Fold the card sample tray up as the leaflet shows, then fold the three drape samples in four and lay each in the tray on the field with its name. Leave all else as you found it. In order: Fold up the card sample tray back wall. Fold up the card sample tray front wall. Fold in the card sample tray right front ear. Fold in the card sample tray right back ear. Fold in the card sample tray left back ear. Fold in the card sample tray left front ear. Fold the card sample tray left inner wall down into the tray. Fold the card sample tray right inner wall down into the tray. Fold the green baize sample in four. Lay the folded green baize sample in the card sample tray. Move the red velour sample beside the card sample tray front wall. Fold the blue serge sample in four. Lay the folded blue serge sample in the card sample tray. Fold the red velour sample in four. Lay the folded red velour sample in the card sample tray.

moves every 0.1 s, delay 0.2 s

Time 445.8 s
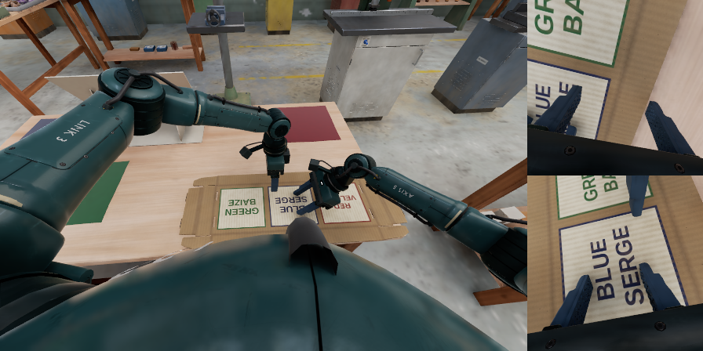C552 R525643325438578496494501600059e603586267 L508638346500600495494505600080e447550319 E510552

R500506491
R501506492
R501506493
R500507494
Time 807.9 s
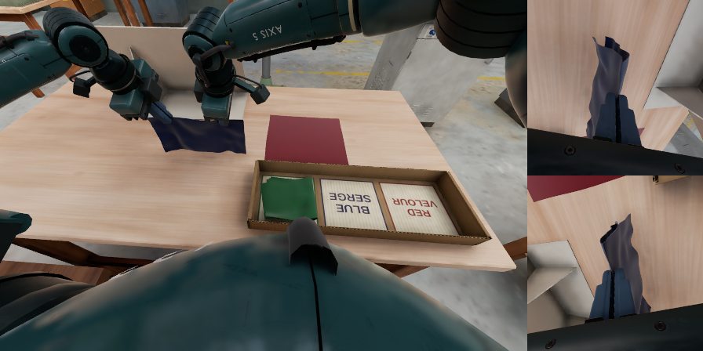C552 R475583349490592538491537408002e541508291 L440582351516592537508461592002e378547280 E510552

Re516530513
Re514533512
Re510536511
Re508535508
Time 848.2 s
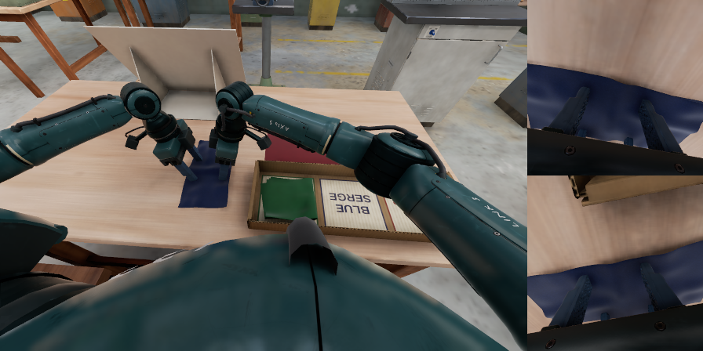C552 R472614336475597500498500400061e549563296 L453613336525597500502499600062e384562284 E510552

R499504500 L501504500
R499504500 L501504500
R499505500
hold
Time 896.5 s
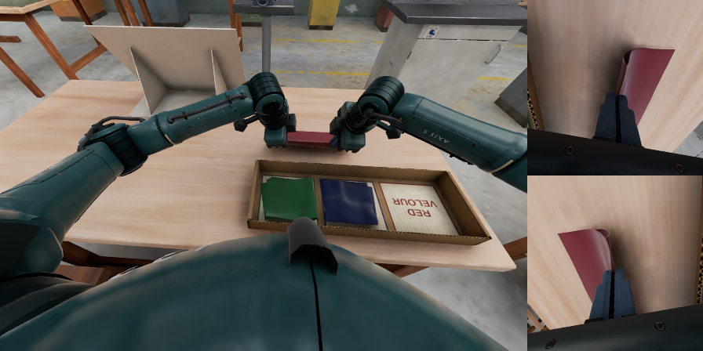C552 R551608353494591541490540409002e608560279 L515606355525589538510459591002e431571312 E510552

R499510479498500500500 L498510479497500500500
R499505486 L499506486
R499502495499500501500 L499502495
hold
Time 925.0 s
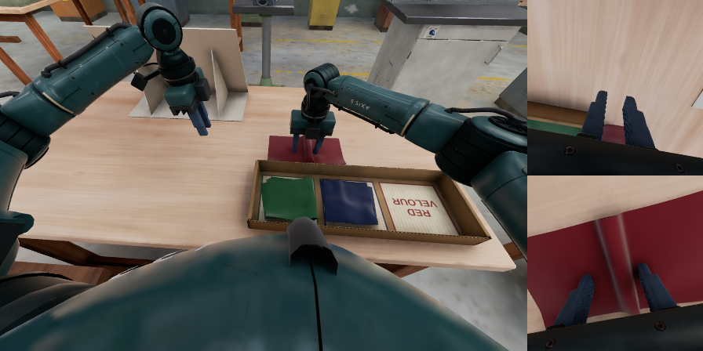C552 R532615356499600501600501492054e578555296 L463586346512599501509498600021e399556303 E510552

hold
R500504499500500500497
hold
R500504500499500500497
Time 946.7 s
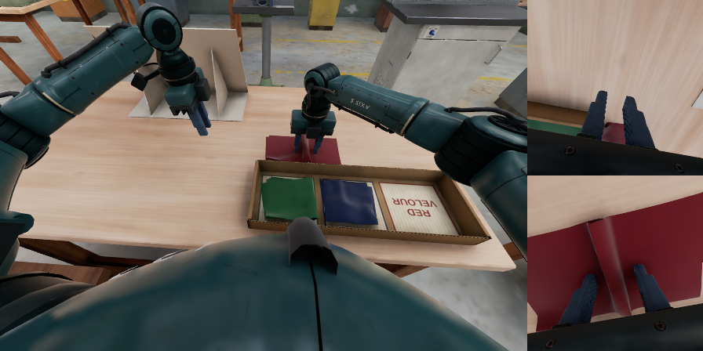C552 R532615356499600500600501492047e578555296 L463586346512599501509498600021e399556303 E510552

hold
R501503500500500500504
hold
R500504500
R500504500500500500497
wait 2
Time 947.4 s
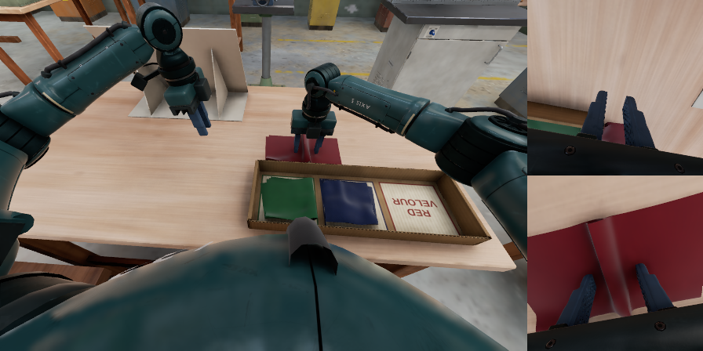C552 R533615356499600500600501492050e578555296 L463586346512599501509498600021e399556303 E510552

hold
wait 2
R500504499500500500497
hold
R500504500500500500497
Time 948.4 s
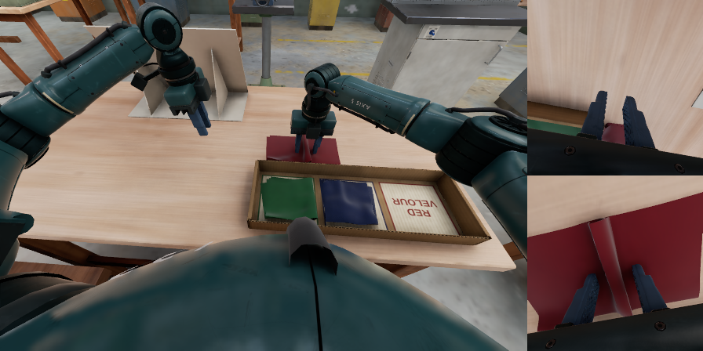C552 R532615356500600501600501492042e578555296 L463586346512599501509498600021e399556303 E510552

hold
hold
hold
hold
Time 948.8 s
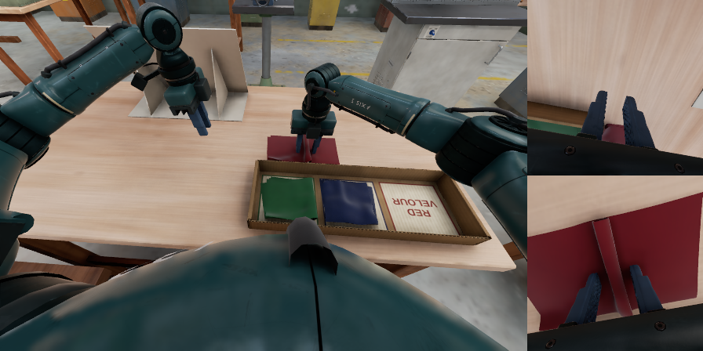C552 R532615356499600501600501492037e578555296 L463586346512599501509498600021e399556303 E510552

hold
R500504499499500500505
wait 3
R500504500500500500505
R500504500500500500505
R501504500500500500497
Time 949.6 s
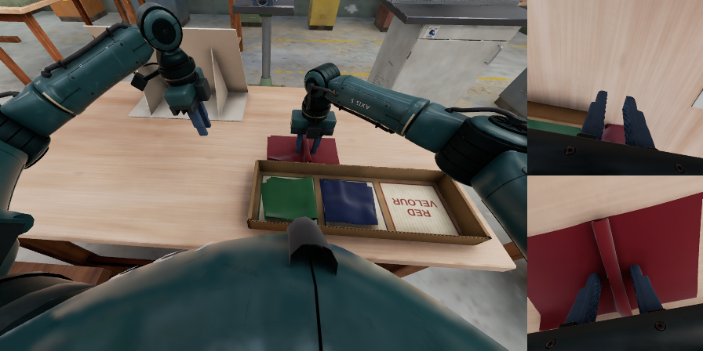C552 R532615356499600500600501492039e578555296 L463586346512599501509498600021e399556303 E510552

hold
hold
hold
R500500500
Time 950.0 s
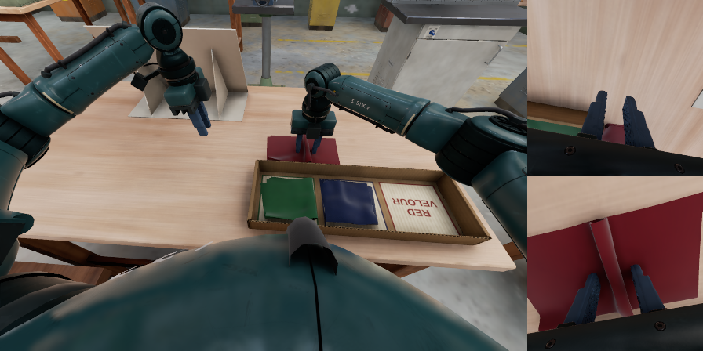C552 R533615356499600501600501492039e578555296 L463586346512599501509498600021e399556303 E510552

R501499500
R502500499
R504500499
R505500500
R505500500
R503500500
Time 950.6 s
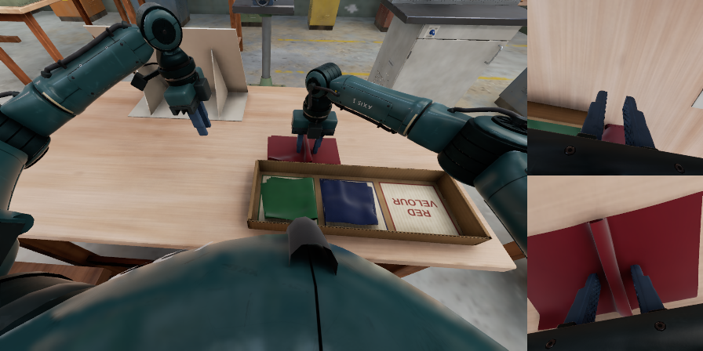C552 R533615355499600500600501492039e579555296 L463586346512599501509498600021e399556303 E510552

hold
hold
hold
R500499500500500497500
R500499500499500495500
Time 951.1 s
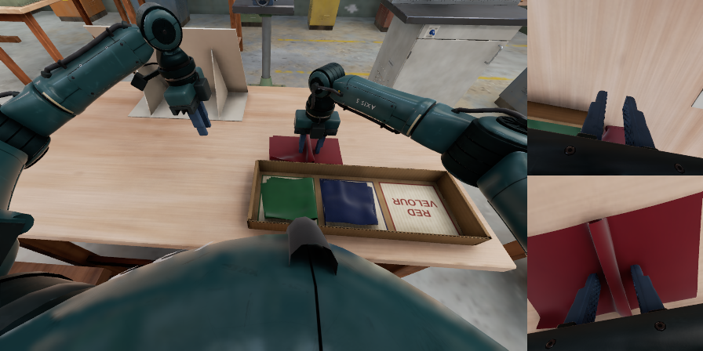C552 R535615355499600500600501492039e580555295 L463586346512599501509498600021e399556303 E510552

R499499500499500494500
R500499501500500494500
R500499501500500496500
hold
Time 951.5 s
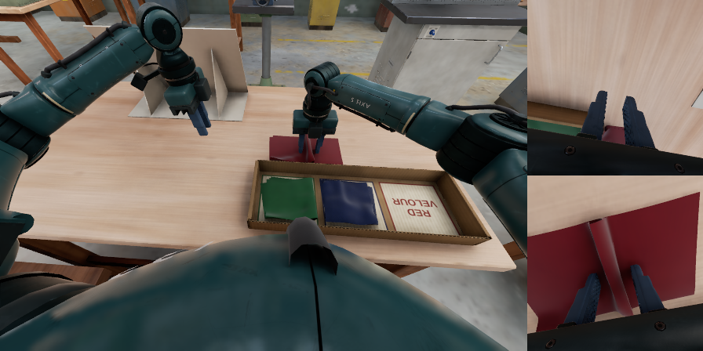C552 R535615355505600499600495492039e577554296 L463586346512599501509498600021e399556303 E510552

hold
R500500500500500500497
hold
R500500500500500500497
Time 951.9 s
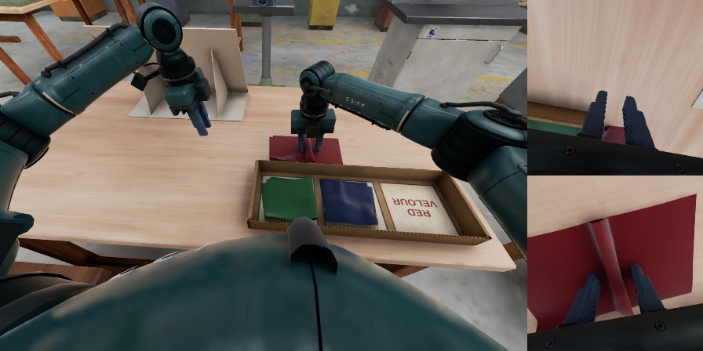C552 R535614356508600499599492492039e576553297 L463586346512599501509498600021e399556303 E510552

hold
R500500500500500500497
hold
R500500500500500500497
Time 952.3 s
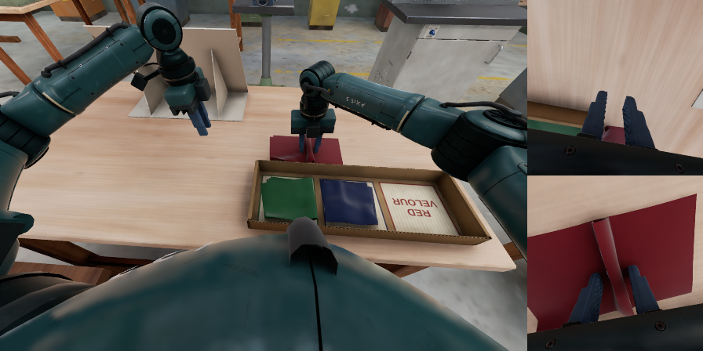C552 R535614356508600499599492492033e576553297 L463586346512599501509498600021e399556303 E510552

hold
R500500500500500500497
hold
R500500500500500500497
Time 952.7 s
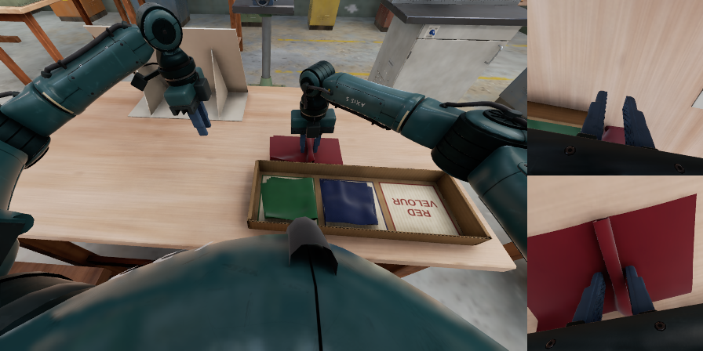C552 R535614356508600499599492492027e576553297 L463586346512599501509498600021e399556303 E510552

hold
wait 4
R500501500500500500504
R501501499
R501501499
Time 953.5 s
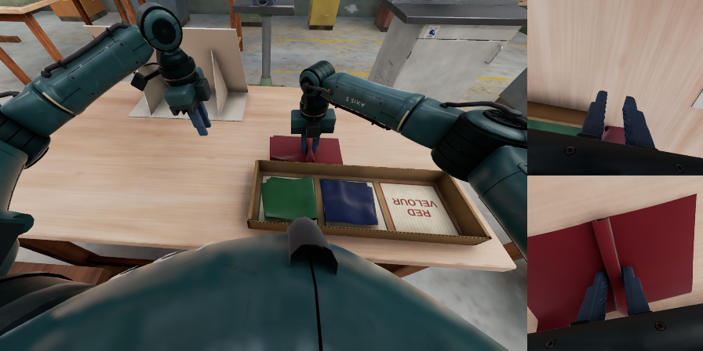C552 R535614356508600499599492492021e576553297 L463586346512599501509498600021e399556303 E510552

R500501500500500500497
hold
hold
hold
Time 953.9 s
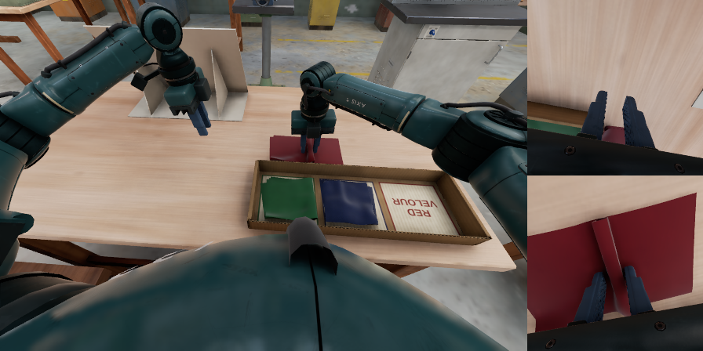C552 R535615355508600499599492492022e576554297 L463586346512599501509498600021e399556303 E510552

hold
R500500500500500500497
hold
R501500500500500500497
hold
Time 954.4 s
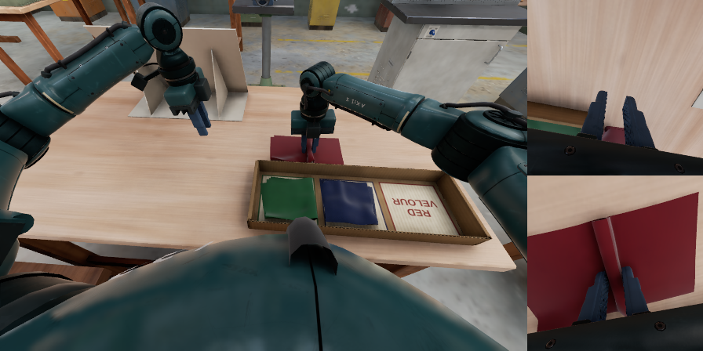C552 R535615355508600499599492492019e576554297 L463586346512599501509498600021e399556303 E510552

R500500500500500500497
hold
R500500500500500500497
hold
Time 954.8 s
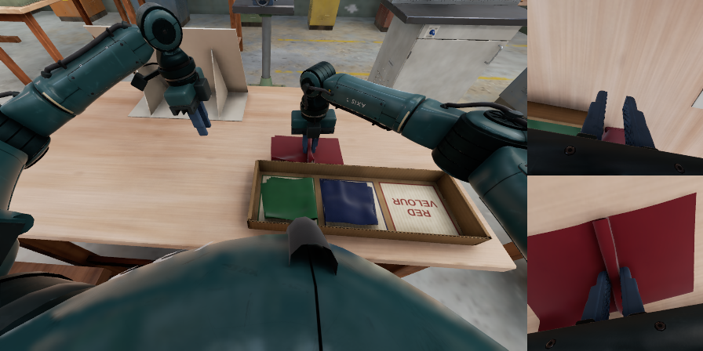C552 R535615355508600499599492492014e576554297 L463586346512599501509498600021e399556303 E510552

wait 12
R500500500500500500496
hold
R500500500500500500505
hold
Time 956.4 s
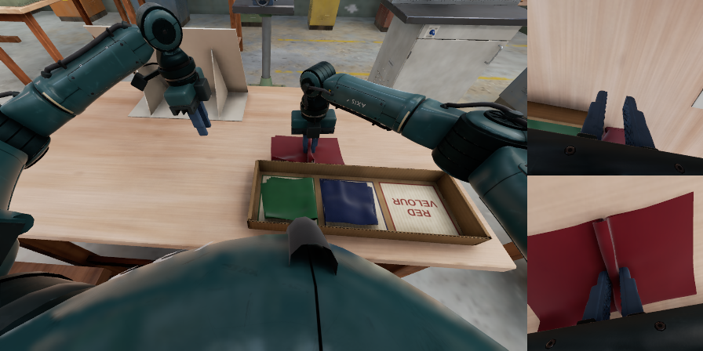C552 R535615355508600499599492492012e576554297 L463586346512599501509498600021e399556303 E510552

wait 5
R499497500500500501506
R499494500
R500492500500500502500
R500492500500500502500
R500492500500500502500
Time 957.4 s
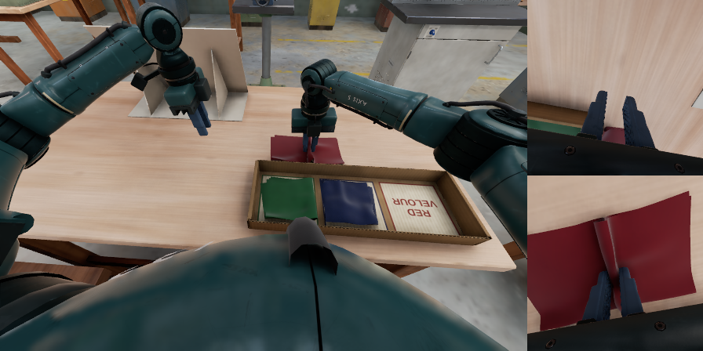C552 R535613355507600499599493492012e576553297 L463586346512599501509498600021e399556303 E510552

R499492500500500502500
R500492500500500502500
R500491500501500502500
R500491500501500502500
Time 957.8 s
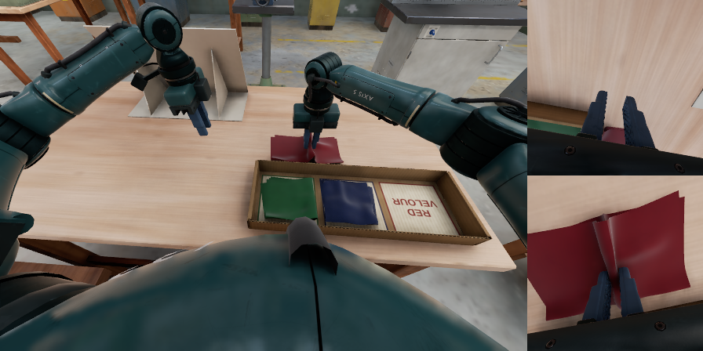C552 R535610355504600499600496492012e578552296 L463586346512599501509498600021e399556303 E510552

R499492500500500502500
R499493500500500502500
R499493500
R500495500500500501500
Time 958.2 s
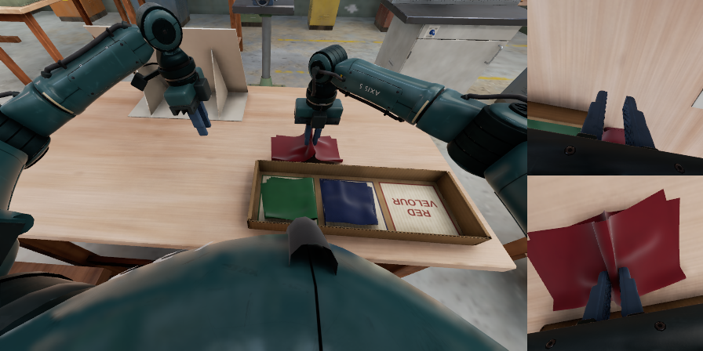C552 R534606355501600500600499492012e580551296 L463586346512599501509498600021e399556303 E510552

hold
hold
hold
hold
R500503500
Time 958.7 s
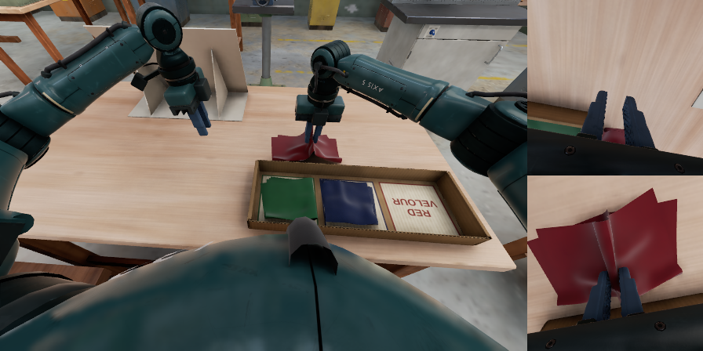C552 R534605355500600500600500492012e580550296 L463586346512599501509498600021e399556303 E510552

R500507500500499500500
R500509500
R500508501
R500507501500499500500
R499507501
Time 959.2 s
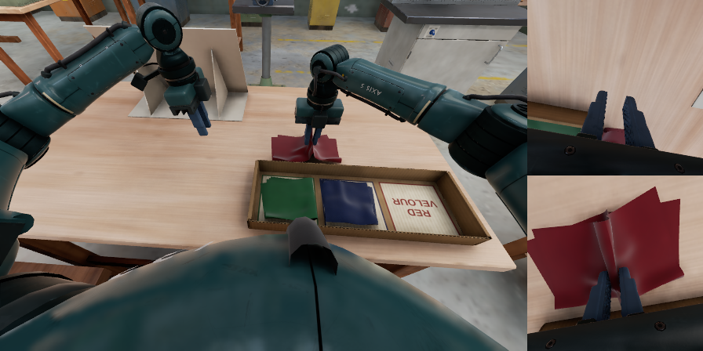C552 R534607355500600500600500493012e580551296 L463586346512599501509498600021e399556303 E510552

R499508501
R500508500500499500500
R500508500
R500508500
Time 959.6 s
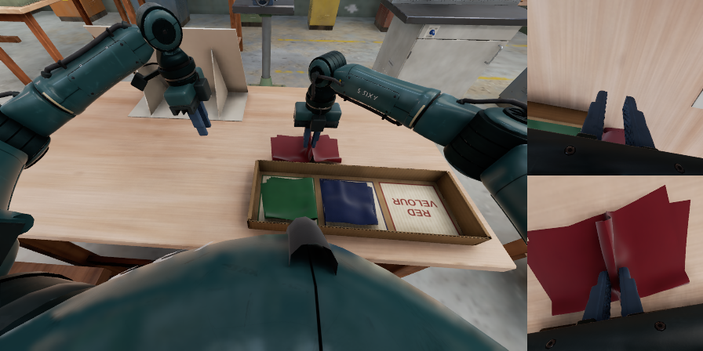C552 R534610356500600500600500494012e579552296 L463586346512599501509498600021e399556303 E510552

R500508500500499500500
R500507500
R500505500
hold
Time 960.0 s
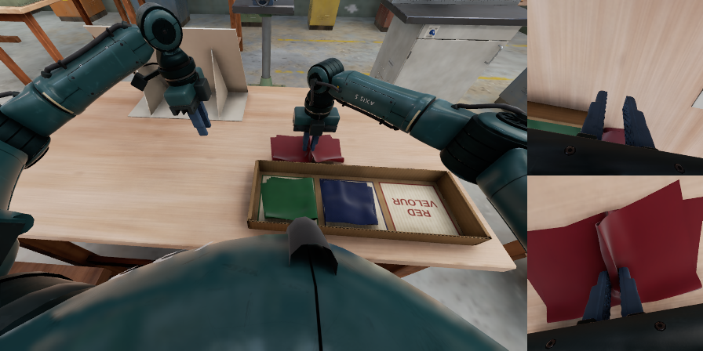C552 R534613356500600500600500495012e579554296 L463586346512599501509498600021e399556303 E510552

hold
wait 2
R500500500500500500514
R500500500500500500512
hold
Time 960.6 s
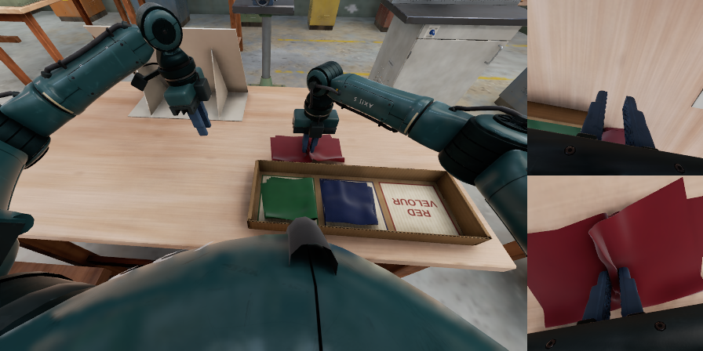C552 R534615356500600500600500496012e579555296 L463586346512599501509498600021e399556303 E510552

hold
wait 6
R500501500
R500502500
R500503500
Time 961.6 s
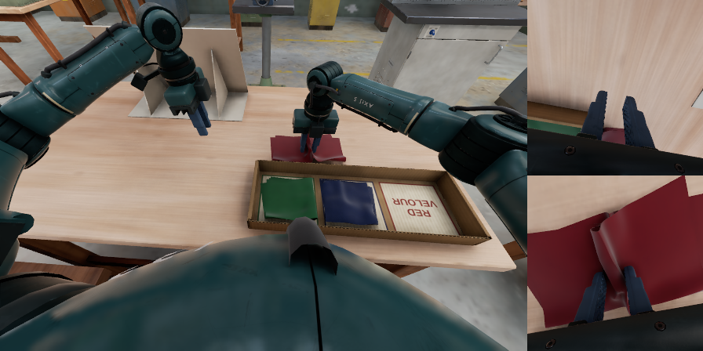C552 R534615356500600500600500496024e579555296 L463586346512599501509498600021e399556303 E510552

R500503500
R500504500
hold
hold
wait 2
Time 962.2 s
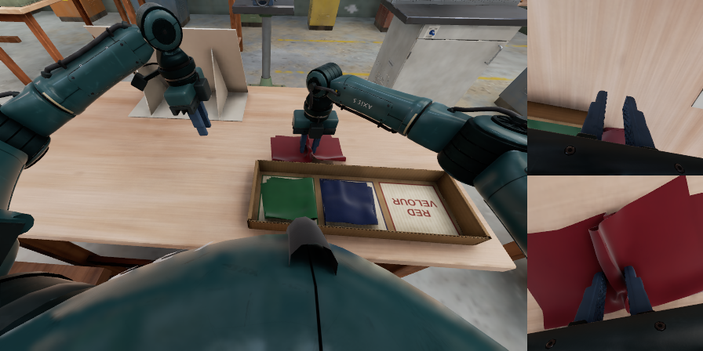C552 R534615356500600500600500496024e579555296 L463586346512599501509498600021e399556303 E510552

hold
R500504500500500501540
R500504500500500501540
R501504500500500500539
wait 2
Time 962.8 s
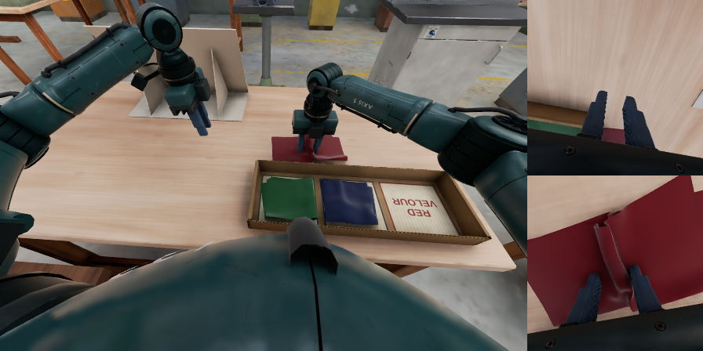C552 R534615356499600501600501496040e579555296 L463586346512599501509498600021e400556303 E510552

R501503499
hold
hold
hold
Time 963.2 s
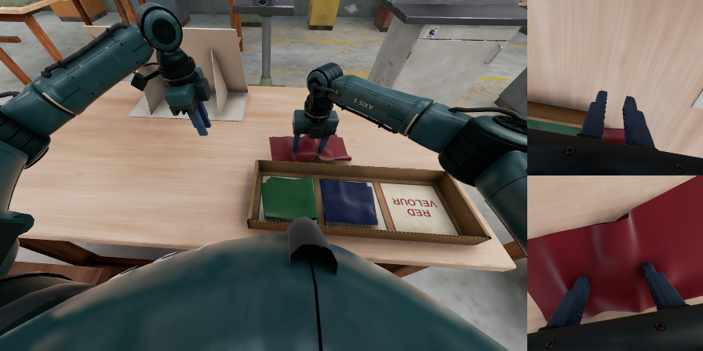C552 R534615356500600501600500496065e579555296 L463586346512599501509498600021e399556303 E510552

hold
hold
R500504500
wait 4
R500503499
hold
hold
hold
R500492500
R500484499
R499474500
R500470501
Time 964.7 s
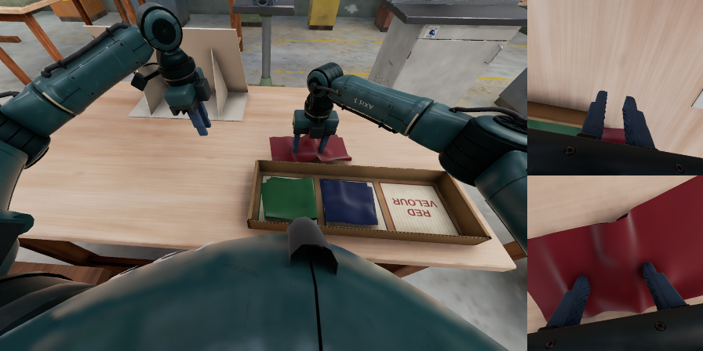C552 R534614356500600500600500496066e579554296 L463586346512599501509498600021e399556303 E510552

R500467501
R501469500
R501481499
hold
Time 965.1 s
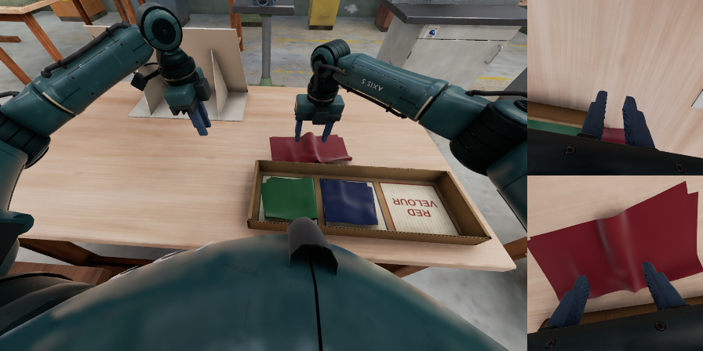C552 R534602356499600501600501496066e580549296 L463586346512599501509498600021e399556303 E510552

R500500500
hold
R500502502500500500506
R502513509500499500500
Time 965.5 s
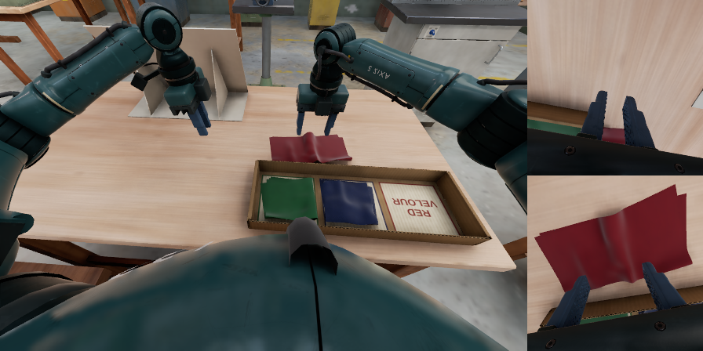C552 R534598356500600500600500496066e580546296 L463586346512599501509498600021e399556303 E510552

R503526516500497500500
R504532520499497500500
R504530520500497500500
R502522514
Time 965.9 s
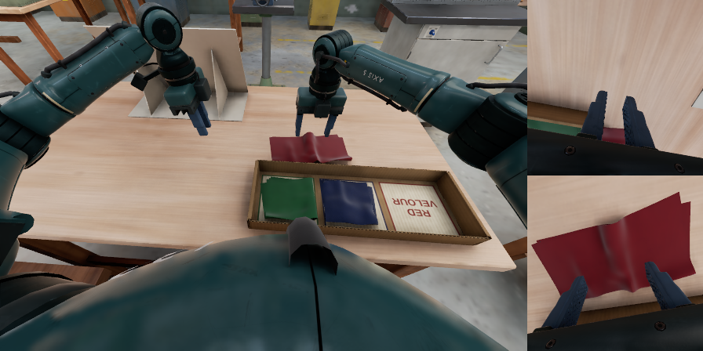C552 R535603359499600500600501498072e577548297 L463586346512599501509498600021e399556303 E510552

R500515506
R500510501
R501509500
hold
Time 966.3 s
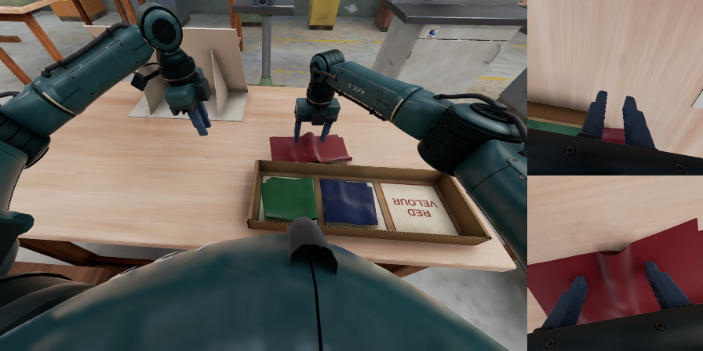C552 R536612365499600500600501500072e570552298 L463586346512599501509498600021e399556303 E510552

hold
hold
R500500500
hold
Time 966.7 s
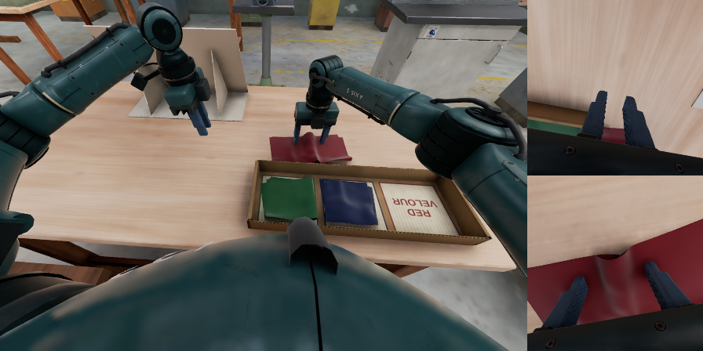C552 R536615365499600500600501500072e570553298 L463586346512599501509498600021e399556303 E510552

R500502500
R500503500
R500503500
R500504500
hold
